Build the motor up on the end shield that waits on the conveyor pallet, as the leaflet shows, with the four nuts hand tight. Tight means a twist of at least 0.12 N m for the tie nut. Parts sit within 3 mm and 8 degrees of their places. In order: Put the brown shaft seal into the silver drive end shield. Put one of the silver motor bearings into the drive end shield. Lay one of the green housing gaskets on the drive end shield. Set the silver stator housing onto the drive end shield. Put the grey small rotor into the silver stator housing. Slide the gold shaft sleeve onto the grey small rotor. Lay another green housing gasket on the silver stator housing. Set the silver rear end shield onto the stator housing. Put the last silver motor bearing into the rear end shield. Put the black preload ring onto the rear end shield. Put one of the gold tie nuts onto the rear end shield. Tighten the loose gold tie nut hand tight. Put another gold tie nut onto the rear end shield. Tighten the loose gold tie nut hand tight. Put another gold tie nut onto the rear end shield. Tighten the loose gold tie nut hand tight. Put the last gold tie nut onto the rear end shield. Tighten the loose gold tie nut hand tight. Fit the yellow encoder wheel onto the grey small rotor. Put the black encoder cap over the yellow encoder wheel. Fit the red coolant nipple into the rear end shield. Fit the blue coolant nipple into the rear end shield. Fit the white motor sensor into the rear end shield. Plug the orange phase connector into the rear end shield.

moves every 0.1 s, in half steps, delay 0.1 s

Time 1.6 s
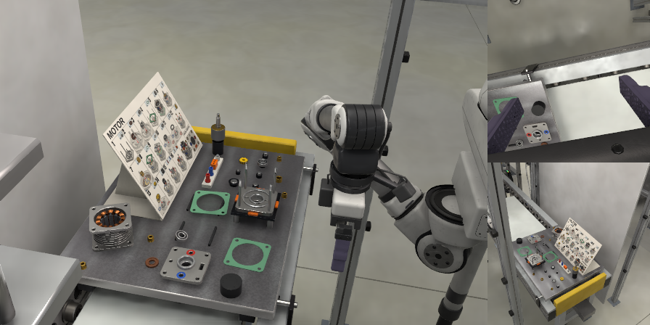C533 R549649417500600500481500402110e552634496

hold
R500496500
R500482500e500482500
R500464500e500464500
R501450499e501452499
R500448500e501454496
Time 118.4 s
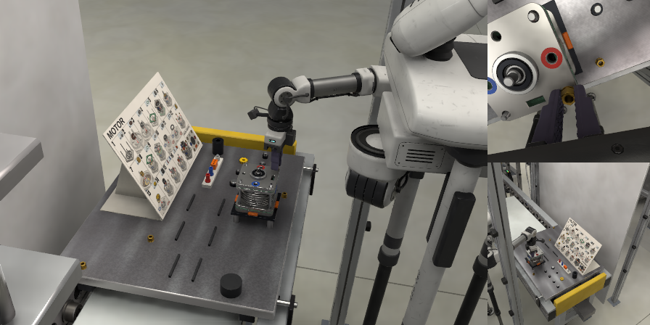C533 R533702554500600500555500583014e623639564

R497498500500620500500e499500501
R497498500501620501500e500498500
R499498499501622501500e500502500
R499498499500622500500
R499498499499620501500e500502500
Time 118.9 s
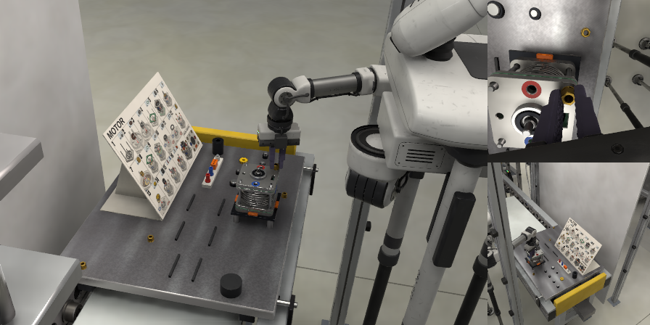C533 R533702554500600500599500489014e622638564

R497500500500620503500e501508501
R497498500500620500500e500504503
R500498500500612500500e501506501
R500498500500572500500
R500498500500528500500
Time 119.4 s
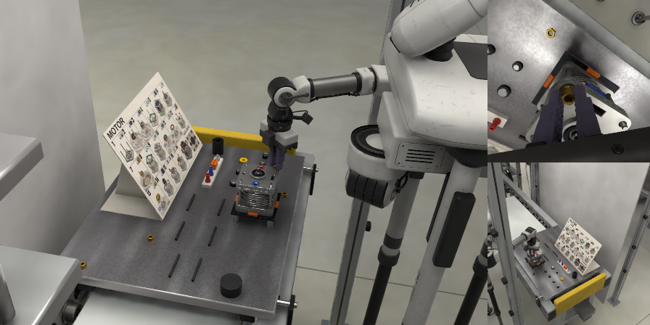C533 R533702554500600500549500413014e622639564

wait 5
R500496500
hold
hold
R500496500501500501514
R500496500500500500511
hold
hold
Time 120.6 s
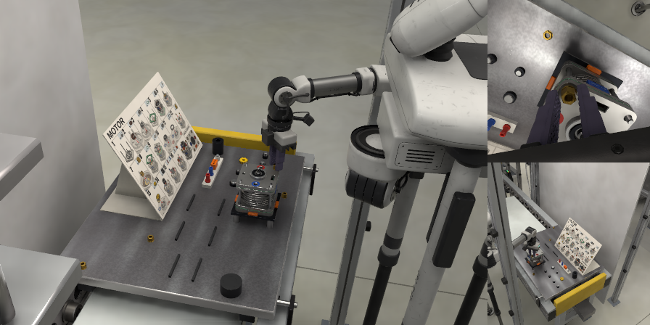C533 R533702554500600500547500412025e622639564

R500500500500474500500
R500502500500428500500e501532510
R500502500500394500500
R499502499500382500500
R500502500500380500500
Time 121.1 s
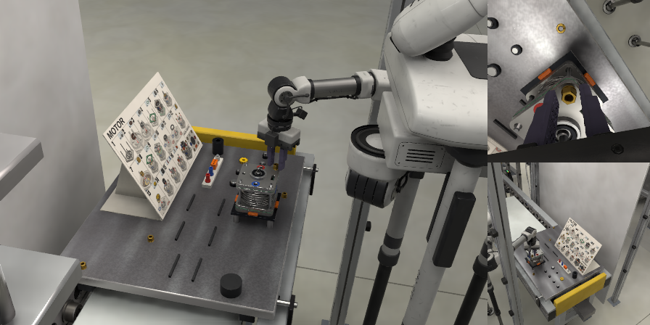C533 R533702554500600500591500459025e622646566

R500500500500378500500
R500498500500378500500e497538509
R500500500500380500500
R500502500500380500500
R500500500500380500500e496522504
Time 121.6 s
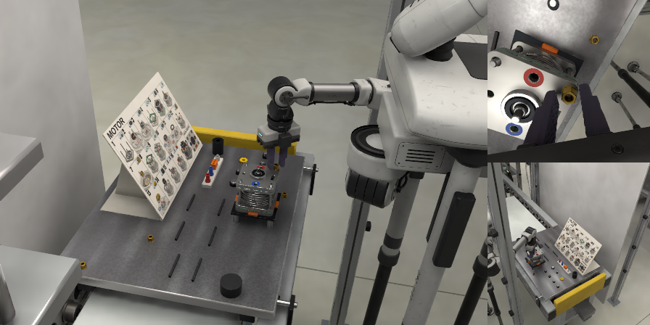C533 R533702554500600500579500562025e621655568

R499500499500378500500e500494500
R500500500500378500500
R500500500500380500500
R500500500500380500500e503500500
R500500500501380501500e503492497
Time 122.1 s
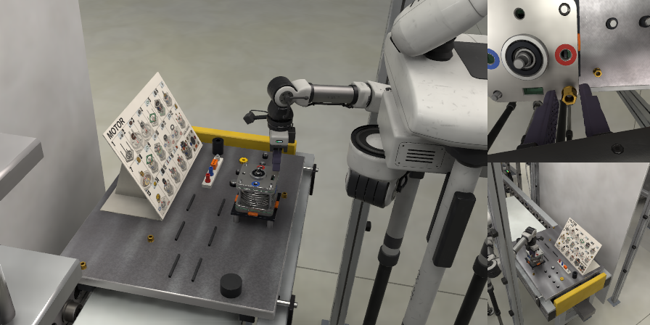C533 R533702554500600500492500600025e621657569

R500500500500380500500
R499500499500378500500e500498500
R500500500500378500500e503488497
R500500500500380500500
R500500500500380500500e500500500
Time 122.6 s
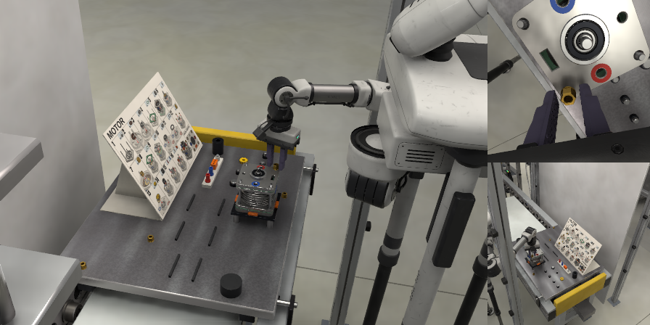C533 R533702554500600500404500529025e621656569

R499502501500380500500e501490499
R501500501501380499500
R500500500500378500500e497516503
R500500500500378500500e501494499
R500500500500406500500
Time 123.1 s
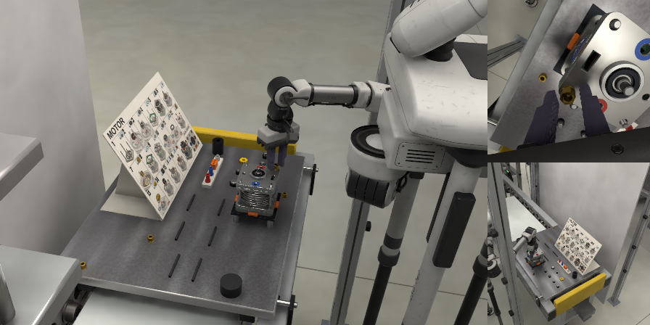C533 R532702555500600500430500428025e621656569

R501498499500452500500
R499500499500486500500
R500500500
hold
hold
hold
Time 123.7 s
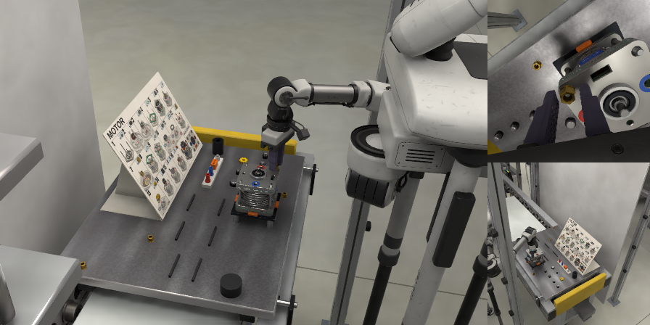C533 R532702554500600500447500415025e621656569

R500502500
hold
hold
hold
R500500500500500500475
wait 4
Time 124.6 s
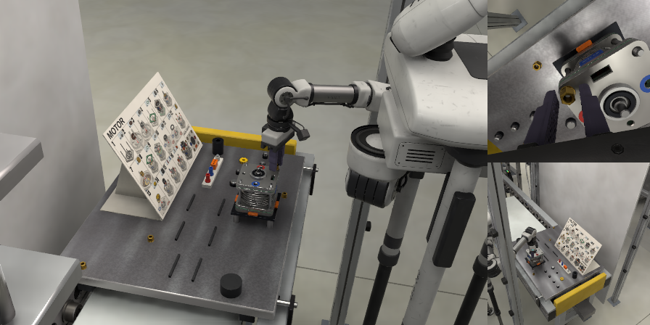C533 R532702554500600500447500415019e621656569

hold
R499500499500526500500
R499500499500572500500
R499500499500608500500
R500500500500620500500e506460491
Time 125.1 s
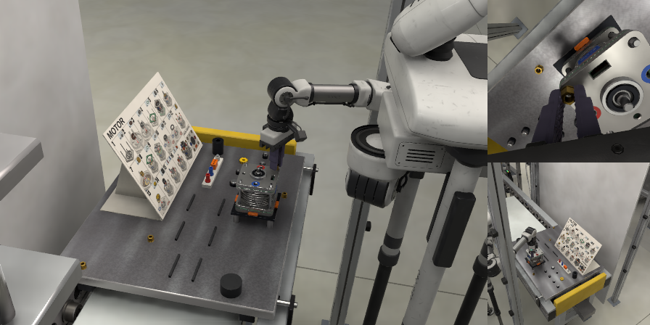C533 R533702555500600500429500429014e621654568

R499500499500620500500
R499500499500620500500
R499500499499622501500
R499500499500622503500
R499500499501620501500
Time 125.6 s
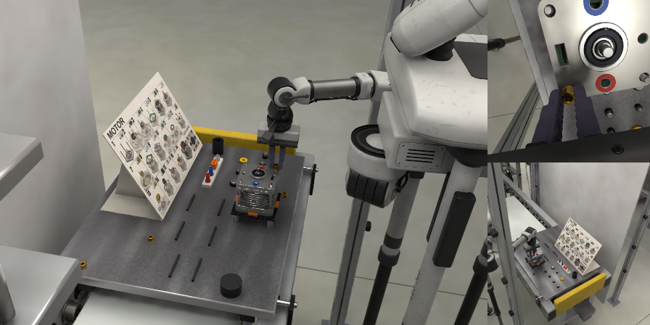C533 R533702555500600500408500540014e623643565

R499500499500620500500e500480494
R499500499500622500500e499494499
R499500499499622501500
R499500499499620501500e500504500
R497500500500620500500e500504503
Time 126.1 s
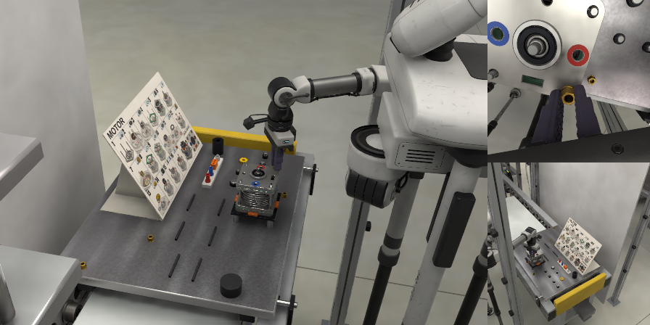C533 R533702555500600500493500600014e623639564

R497500500500620500500e497512506
R497500500500622500500e500504503
R499500499500622500500
R499500499501620501500e501498499
R499500499501620501500e500502500
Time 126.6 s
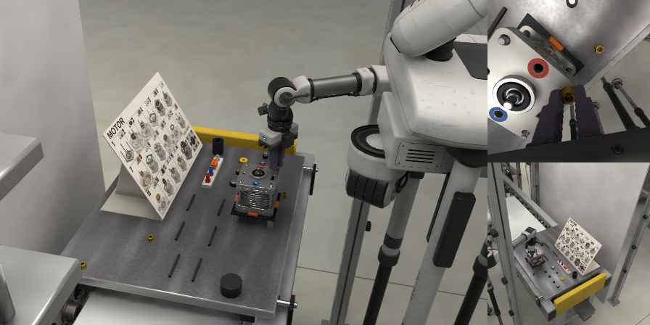C533 R533702554500600500579500561014e622638564

R499500499500622500500e500516506
R499500499499622501500e499504501
R499500499499620501500e500510503
R499500499499620501500e501506501
R499500499499620501500e501500499
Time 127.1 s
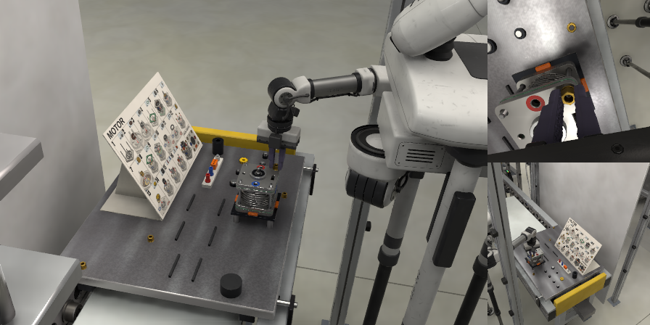C533 R533702554500600500586500448014e622640565

R499500499500596500500e503498500
R499500499500550500500
hold
hold
R499500499500498500515
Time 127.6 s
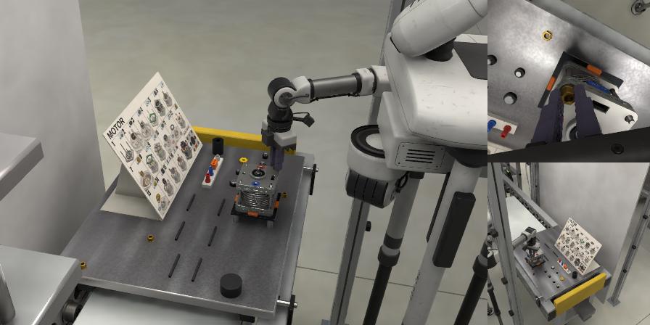C533 R533703554500600500546500411014e622640565

R499500499500498500511
hold
hold
hold
hold
R503500500500492500500
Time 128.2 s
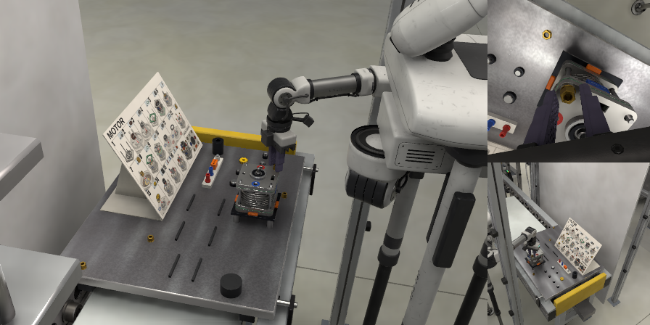C533 R532703554500600500547500412025e622640565

R501500501500452500500
R501500501500408500500
R500500500500384500500
R500498500500380500500
R500500500500378500500e496540510
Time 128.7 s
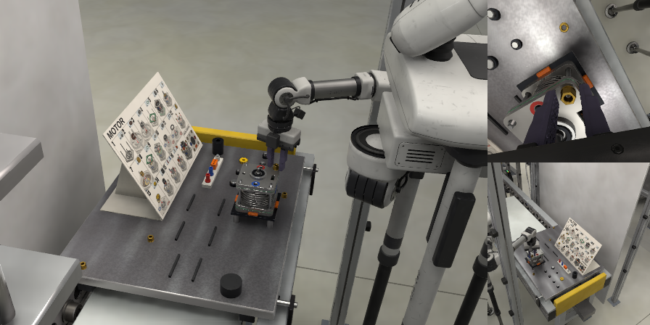C533 R533702554500600500591500458025e623645566

R500500500500378500500
R500500500500380500500
R500500500501380499500
R500502500500380500500e493536507
R500502500500378500500e497516503
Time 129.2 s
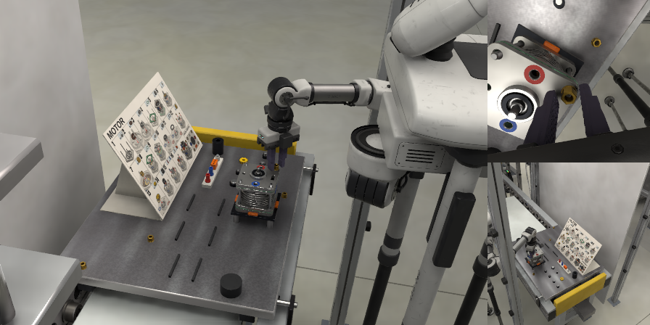C533 R533702554500600500579500562025e622654568

R499500501500378500500e500496500
R500498500501380501500
R500500500500380500500e497516503
R500500500500380500500e501492499
R499500501500378500500
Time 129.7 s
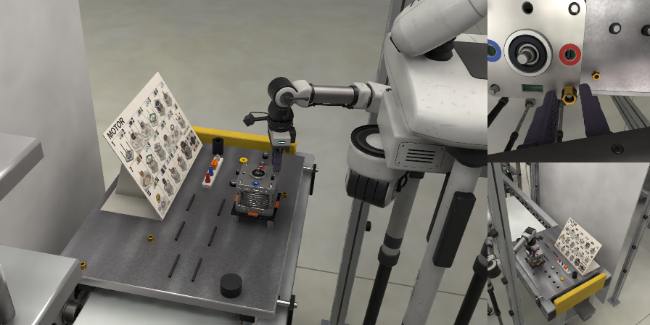C533 R533702555500600500471500596025e621656569

R501500501500378500500
R500500500500380500500e501494499
R500500500500380500500e503484497
R500498500500380500500
R499500499500380500500e501504501
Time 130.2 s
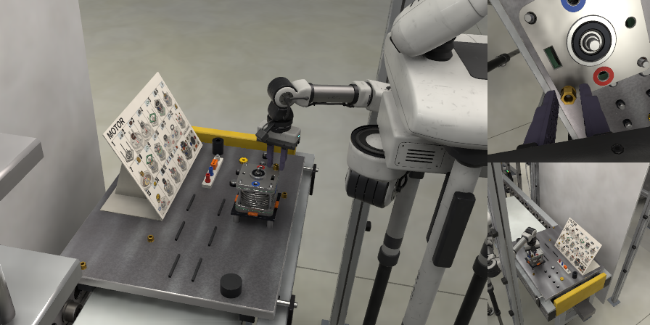C533 R533702555500600500404500529025e621656568

R500502500500378500500e503486497
R500500500501378499500
R500500500500380500500
R499500499500388500500e500496500
R500500500500428500500e504476496
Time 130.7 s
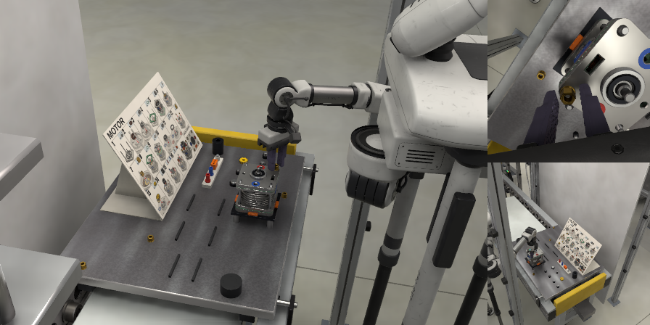C533 R532703554500600500430500429025e621658569

R500500500500472500500
R500500500
R500500500500500500500
R500500500500500500475
hold
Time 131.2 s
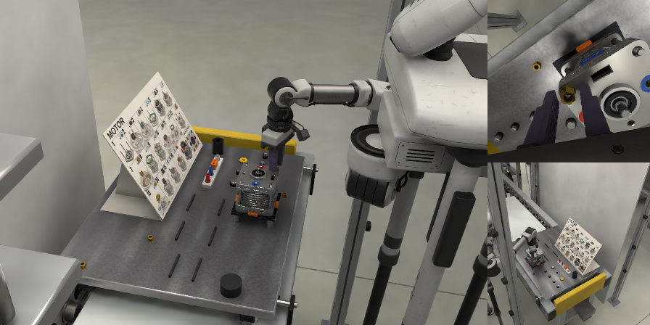C533 R532702554500600500447500415025e621655568

R500500500
hold
hold
hold
R499500499500508500500
R499500499500548500500
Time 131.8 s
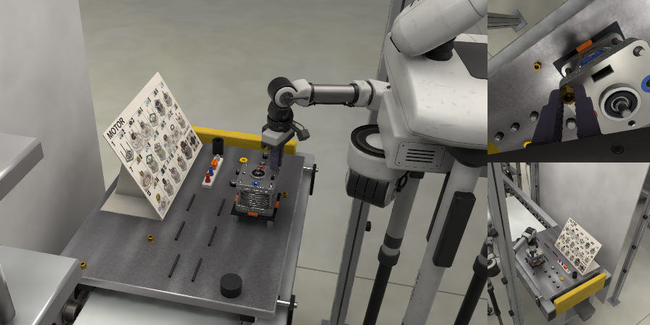C533 R532702554500600500446500416014e622655568

R499500499500592500500
R499500499500616500500
R499500499500622500500
R499500499500622500500
R499500499500622500500
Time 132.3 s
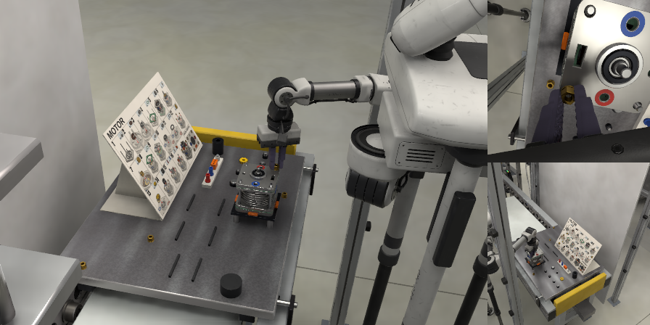C533 R533703555500600500400500497014e622647567

R499500499500622500500
R499500499500624500500
R499500499500624500500e500480494
R499500499501622501500e503494497
R499500499501622501500
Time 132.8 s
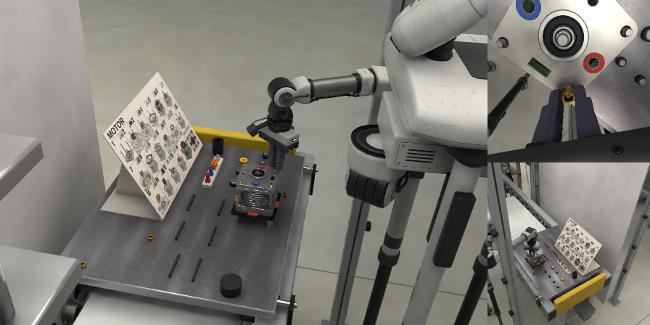C533 R533703555501600500442500582014e622640565

R499500499499622501500e500502500
R499500499499622501500e500502500
R497500500500622500500e500506503
R497500500500622500500e501502501
R497500500501620501500e500500500
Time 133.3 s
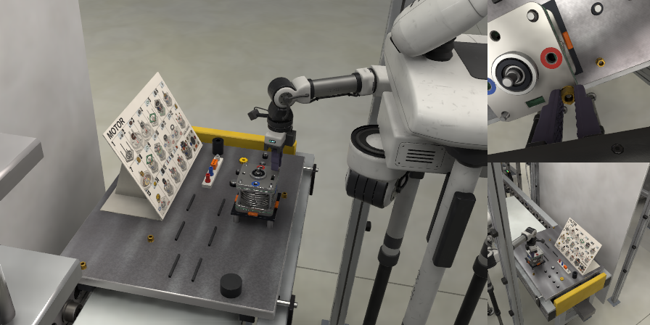C533 R533703554500600500546500589014e622639565

R497500500501620501500e503508503
R499500501500622500500
R500500500500622500500e500510503
R500500500500622500500
R500500500500620500500e500500500
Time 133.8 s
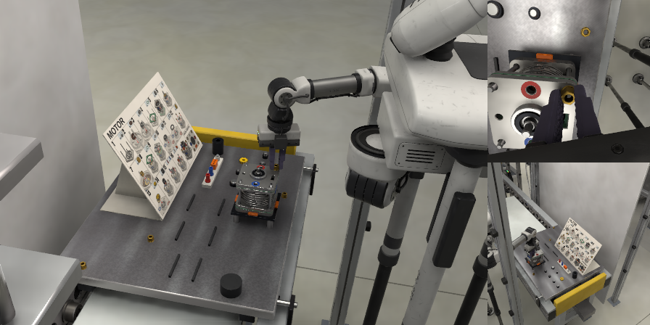C533 R533703554500600500600500500014e622640565

R500500500500620500500e500506503
R500500500500620500500
R500500500500614500500e500492497
R500500500500574500500
hold
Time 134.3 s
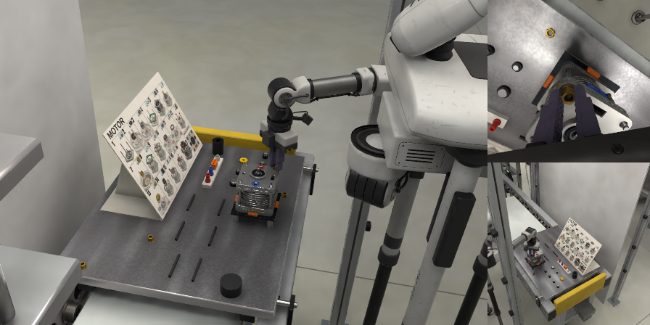C533 R533703554500600500548500412014e622639564

hold
R500500500500500500500
hold
R500500500500500500514
R500500500500500500511
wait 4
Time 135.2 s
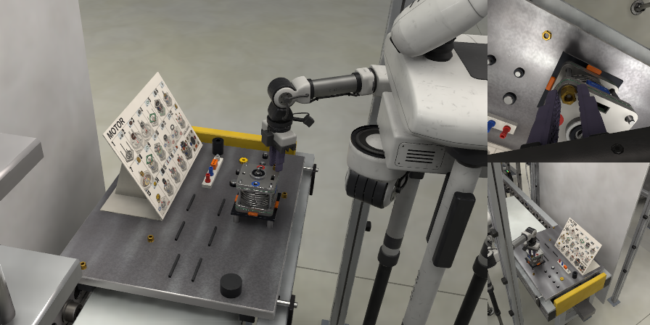C533 R533703554500600500546500411025e622639564

R500500500500492500500
R500500500500452500500
R500500500500408500500e500538511
R500500500500384500500
R500500500500380500500
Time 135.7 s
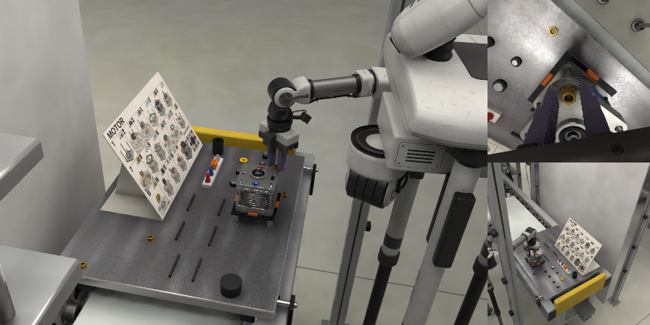C533 R533703554500600500573500431025e622643565

R500500500501378501500
R500500500500378500500
R500500500500380500500
R499500501500380500500
R500502500500380500500e493536507
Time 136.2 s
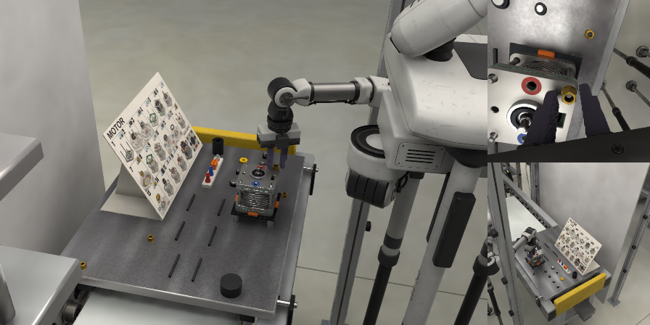C533 R533703554500600500595500533025e622652568

R500500500500380500500
R500500500501378501500e499498499
R500500500501378501500
R500500500501380499500
R499500499500380500500e500498500
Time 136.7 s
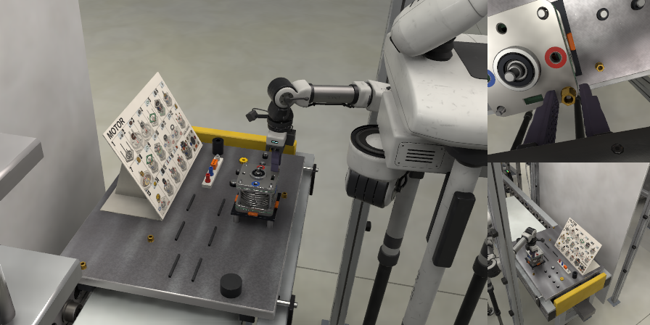C533 R533703555500600500515500599025e621656568

R500502500500380500500e503488497
R501500501500380500500
R500500500500378500500e497516503
R499500499500378500500e501488499
R500500500500380500500
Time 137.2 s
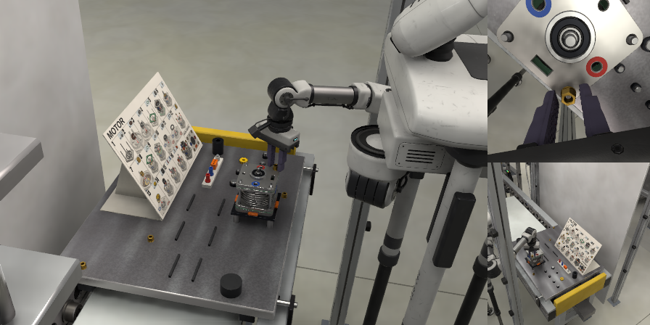C533 R533703555500600500419500559025e621658569

R501500501500380500500
R500500500500378500500e500500500
R500500500501378499500e501484499
R500500500501380499500
R500500500500388500500
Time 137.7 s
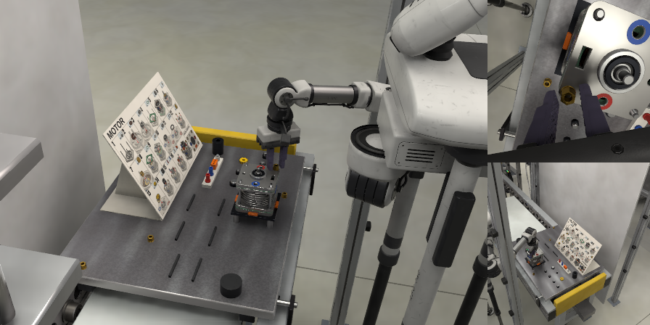C533 R533703554500600501416500446025e621657569

R500500500500428500500
R500502500500472500500
hold
R500500500
R500500500500500500475
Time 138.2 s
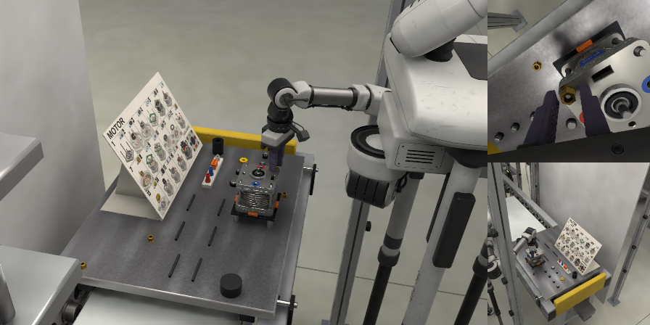C533 R532703554500600500447500415025e621660569

hold
hold
hold
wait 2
R500500500500508500500
R500500500500546500500
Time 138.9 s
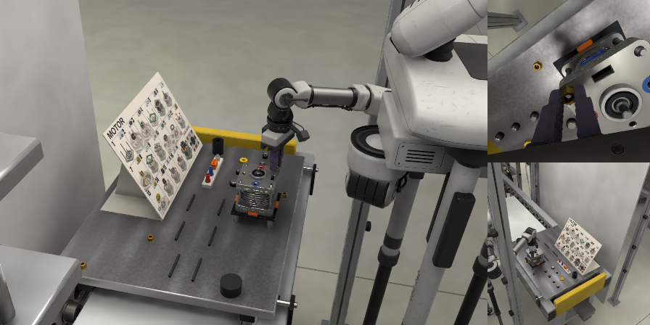C533 R532703555500600501445500417014e621660569

R500500500500588500500
R499500499499612501500
R499500499499616501500
R499498499499616501500
R499498499500614500500
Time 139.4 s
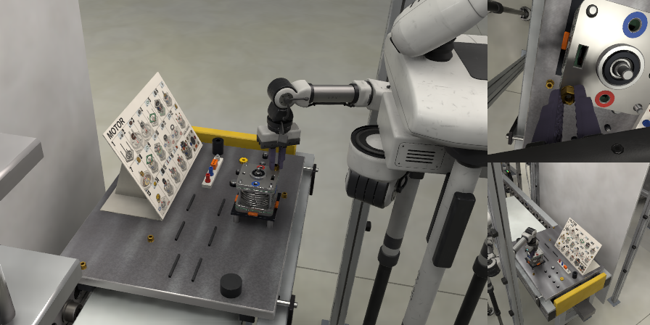C533 R533703555500600501400500494014e622653568

R499498499500614500500
R499498499499616501500
R499498499500616503500
R499498499501616501500
R499498499500616500500e500454489
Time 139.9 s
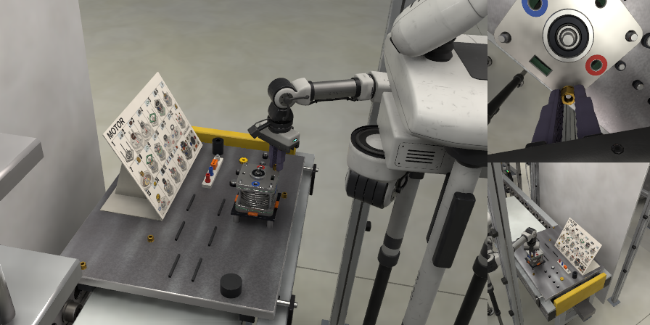C533 R533703555500600500436500577014e623646566

R499498499499616501500e501478493
R497498500500614500500e501500501
R497498500500614500500
R497498500501616501500e499494499
R497498500501616501500e500500500
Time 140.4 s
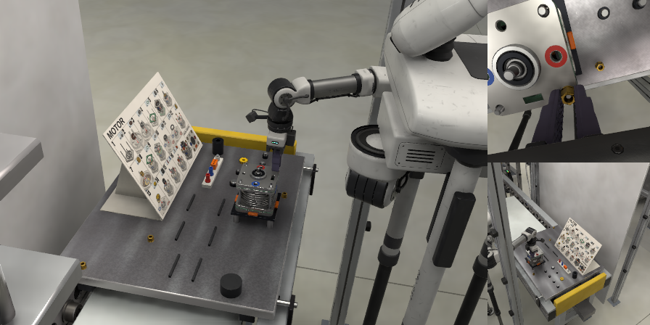C533 R533703554500600500544500590014e622640565

R497498500501616501500
R497498500500612500500e500504503
R497498500500596500500e500514506
R497498500501576501500
R499498501501566501500
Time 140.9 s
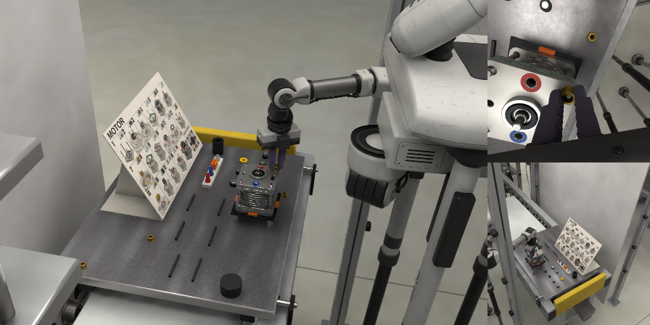C533 R533703554500600500596500527014e622641565

R499498501500564500500e503500500
R499498501500566500500e503518506
R499498501500562500500
R500500500500540500500
hold
